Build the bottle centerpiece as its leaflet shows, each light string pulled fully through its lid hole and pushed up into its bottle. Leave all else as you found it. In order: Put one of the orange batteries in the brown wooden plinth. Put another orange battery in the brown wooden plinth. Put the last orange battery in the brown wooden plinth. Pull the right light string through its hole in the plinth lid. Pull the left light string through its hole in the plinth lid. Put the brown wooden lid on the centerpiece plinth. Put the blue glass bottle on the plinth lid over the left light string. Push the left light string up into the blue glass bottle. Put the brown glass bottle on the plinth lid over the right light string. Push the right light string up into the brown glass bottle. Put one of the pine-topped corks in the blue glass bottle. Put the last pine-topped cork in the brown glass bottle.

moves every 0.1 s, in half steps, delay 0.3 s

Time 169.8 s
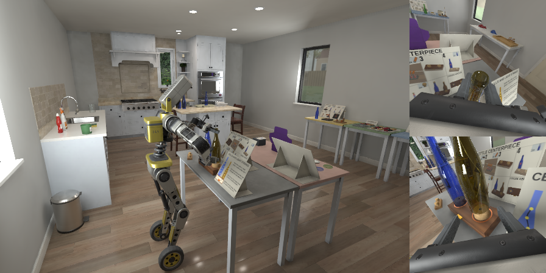C515 R514654647529529591595500470086e492593541 L527606671590535475473500404028e454613748

L498508504501500498500
L498512504
L499512502
hold
hold
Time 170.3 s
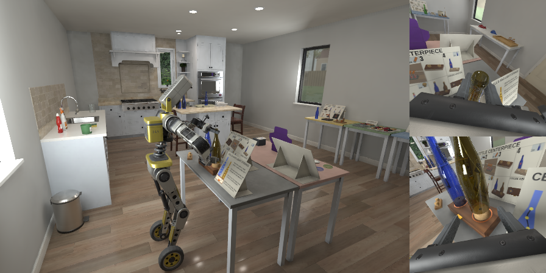C515 R514654647529529591595500470086e492593541 L527608671591534475473500404028e452614748

hold
L498500499e497510496
L498506499e495512496
L500510500
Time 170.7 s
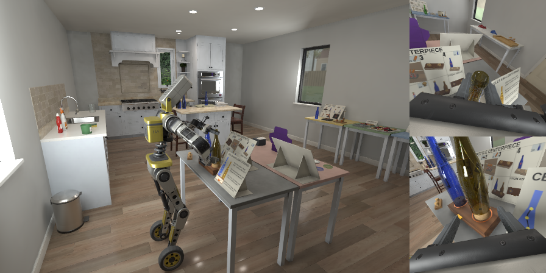C515 R514654647529529591595500470086e492593541 L527609671591534475473500404028e452614749

L500510500
L500510500
L499510502
L499510502
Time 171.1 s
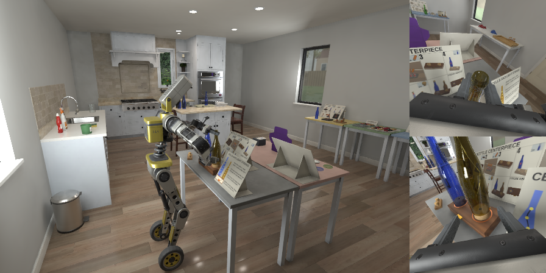C515 R514654647529529591595500470086e492593541 L527611671591534475473500404028e451617748

L500508500
L500510500
L500510500
L499508502
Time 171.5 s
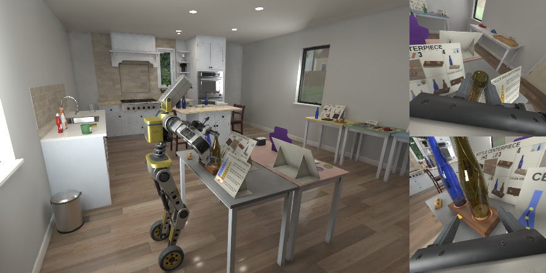C515 R514654647529529591595500470086e492593541 L527613671591534475473500404028e450618748

L500508500
L500510500
L500510500
L499508502
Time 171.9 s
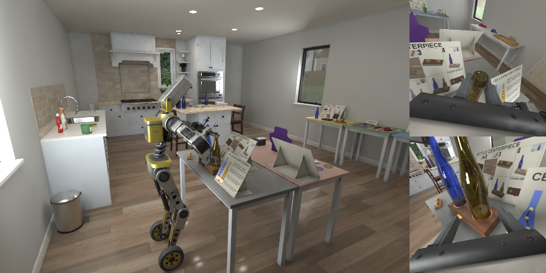C515 R514654647529529591595500470086e492593541 L527616671590534475473500404028e449619748

L500512500503500499500
L500516500
L499500502
hold
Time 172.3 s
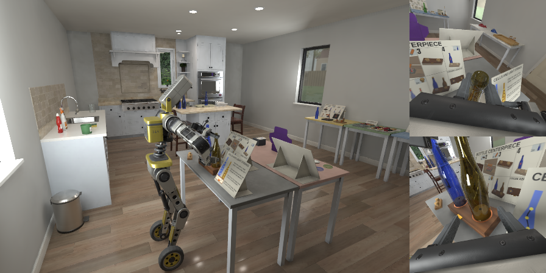C515 R514654647529529591595500470086e492593541 L527617671591534475473500404028e448620748

hold
hold
hold
hold
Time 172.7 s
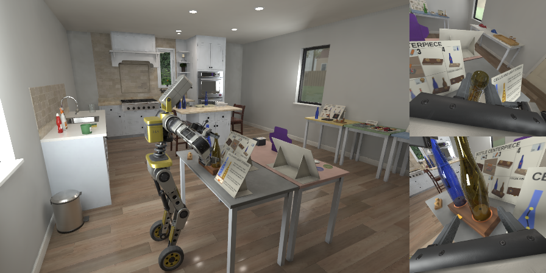C515 R514654647529529591595500470086e492593541 L527617671591534475473500404028e448619748

L500500500500500500532
hold
hold
hold
L490496502
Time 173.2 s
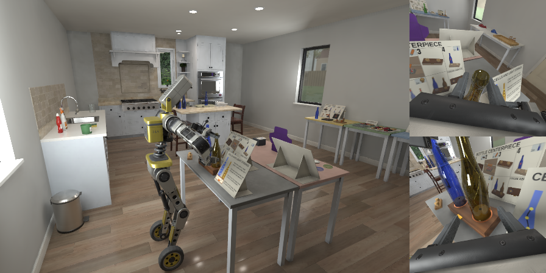C515 R514654647529529591595500470086e492593541 L527617671591534475473499404055e448620748

L460482510
L435468520
L434462526501498503500
L457456535501494507503
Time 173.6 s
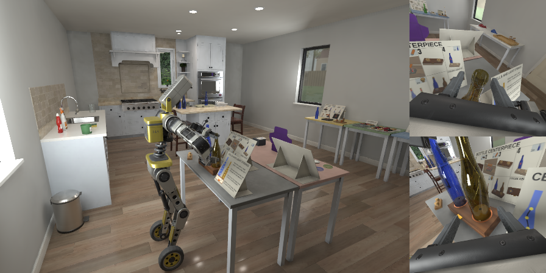C515 R514654647529529591595500470086e492593541 L523615672591534475473500404060e447619750

L497446554502488519500
L531438575502482528500
L549440588502480532500
L550452595501478536497e521436512
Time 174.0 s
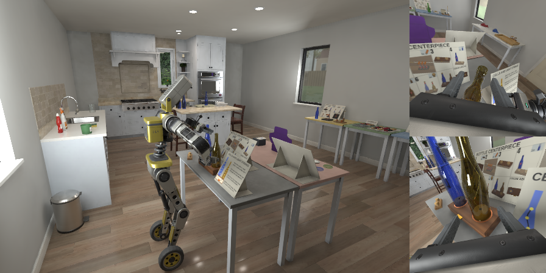C515 R514654647529529591595500470086e492593541 L514607679590538478476499403060e444615755

L543470605499476539500e514446509
L530492614501476540495e500456513
L506518618501476540500e483470521
L482540613500476538500e467492527
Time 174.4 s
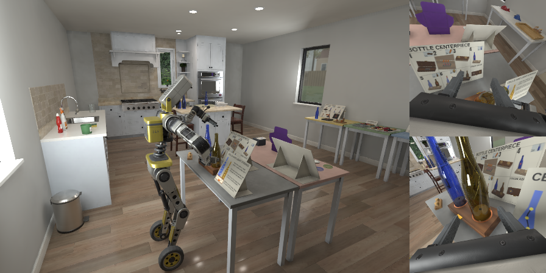C515 R514654647529529591595500470086e492593541 L525595702577563494495496400057e451597759

L459556605501480531500
L445566593500482524500
L435570582499484520500
L427572574500488518503
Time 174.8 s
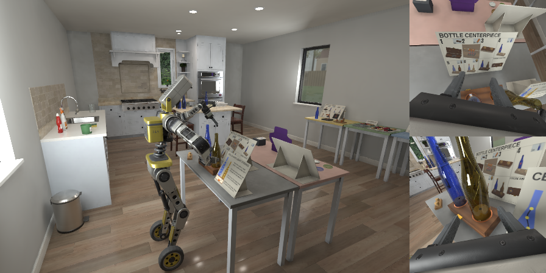C515 R514654647529529591595500470086e492593541 L524601724559581505511497401056e447593763

L423574565500490513500
L421574560499488511496
L418574556499488511500
L417576554498490508500
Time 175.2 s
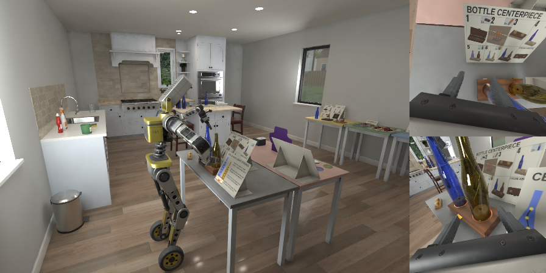C515 R514654647529529591595500470086e492593541 L507619744545589511523500403059e425598772

L416576551499492506500
L415574548499492506500
L414574546498492504500
L415576544498492504500
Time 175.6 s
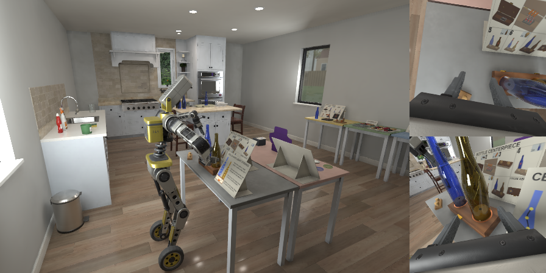C515 R514654647529529591595500470086e492593541 L491634755539591513530501405055e408598775

L414578541498492504500
L418580538499492502500
L422582534500492500500
L434580526500492500500
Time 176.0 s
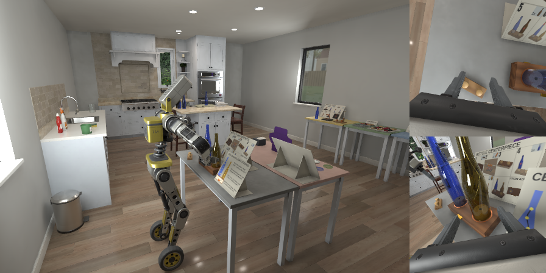C515 R514654647529529591595500470086e492593541 L473650765535592514535501406055e386589774

L458570513
L480554504500498500500
L494530499
hold
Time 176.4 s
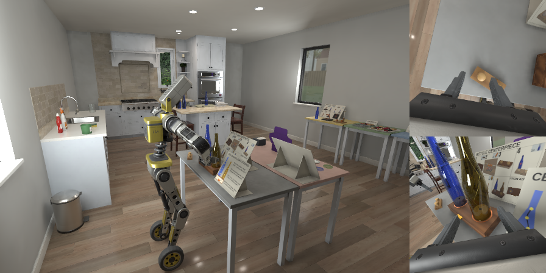C515 R514654647529529591595500470086e492593541 L457668772534593516541501409055e377580772

hold
hold
hold
hold
hold
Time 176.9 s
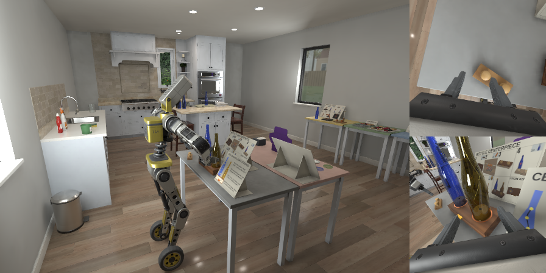C515 R514654647529529591595500470086e492593541 L455674772534593516541501409055e378582772

hold
L513528486500498500503
L524554474500498500491
L521556479
L516544490
L509526495
hold
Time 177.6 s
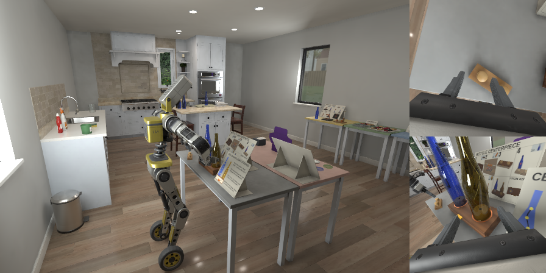C515 R514654647529529591595500470086e492593541 L459681768534593516542500409046e382592773

hold
L500500500500500500460
L500500500500500500460
L499500502500500500471
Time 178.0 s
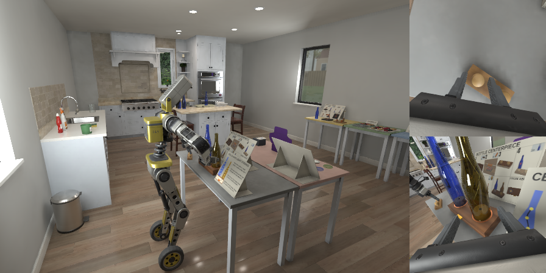C515 R514654647529529591595500470086e492593541 L460686768534593516542501409046e383595772

hold
L500500500
hold
hold
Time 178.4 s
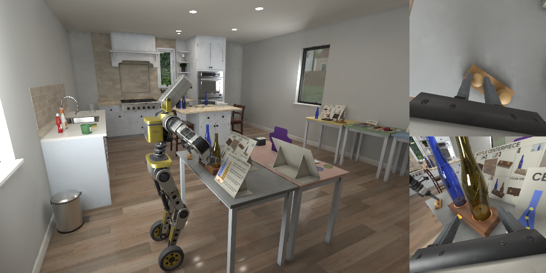C515 R514654647529529591595500470086e492593541 L460686768534593516542501409026e383595772

L500484500
L500466500
L500448500498502499500
L501434498
L510416487495508497500
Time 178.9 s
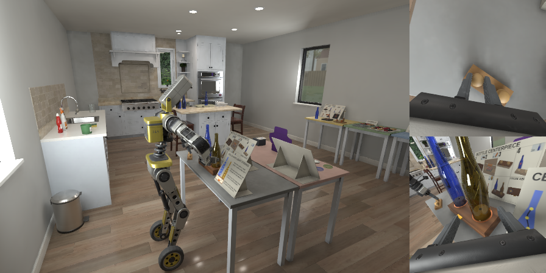C515 R514654647529529591595500470086e492593541 L460683768534593516542501409026e383594772

L523402471491516496500
L539400455487522494500
L553406441484528492500
L561412432483534494500
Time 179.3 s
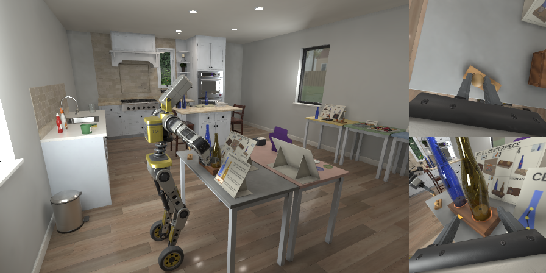C515 R514654647529529591595500470086e492593541 L463664765537592510536496407026e379582772

L563414428483536494500
L561414427484538492500
L559412428486540493500e565536513
L553408430488538497500
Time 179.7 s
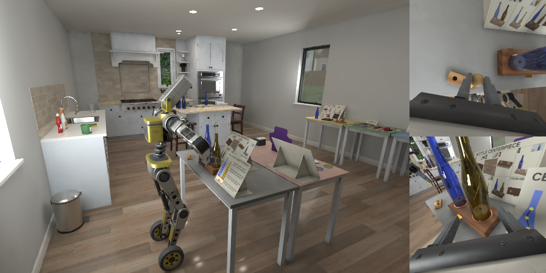C515 R514654647529529591595500470086e492593541 L473646752541591493516485402026e381584773

L549406435491536496500
L542402440495534497500
L536398444501532498500
L530396446507526499500
